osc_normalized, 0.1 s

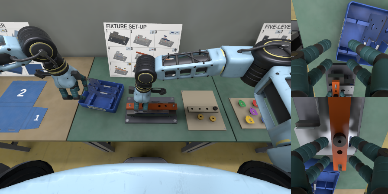R 380 25 104, 0 12 -99, -100 0 0, 33, tips 18 -24 131, 19 25 131, -19 24 131, -19 -24 131. L 393 273 178, 1 0 -100, 100 0 1, 25, tips 19 20 131, 19 -20 131, -19 -20 131, -19 21 131. Base. Head 0 58. Camera 122 2 583, 53 0 -85, 0 -100 0

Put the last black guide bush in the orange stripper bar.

[0.003, -0.035, 0.050, -0.001, 0.001, -0.007, 0.41, 0.000, 0.000, 0.000, 0.000, 0.000, 0.000, 0.000, 0.000, 0.000, 0.000, 0.000, 0.000, 0.000, 0.000, 0.000, 0.000, 0.000, 0.000, 0.55, 0.000, 0.000, 0.000, 0.000, 0.000, 0.000, 0.000, 0.000, 0.000, 0.000, 0.000, 0.000, 0.000, 0.000, 0.000, 0.000, 0.000]
